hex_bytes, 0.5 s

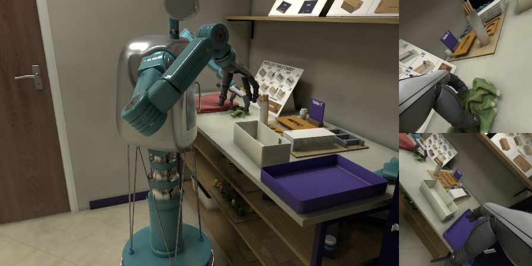R 116 252 982, 0 100 0, 86 1 51, 96, tips 15 -12 123, 21 106 124, 4 106 125. L 225 517 1821, -1 100 0, -94 -1 33, 61, tips 15 -9 124, 21 -85 125, 4 -85 125. Base. Camera 1375, 0 34 94, 100 0 0

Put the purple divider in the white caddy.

80080080080080080000080080080080080080080080080085961752C8368027675D9800800800800800800800800800800800800
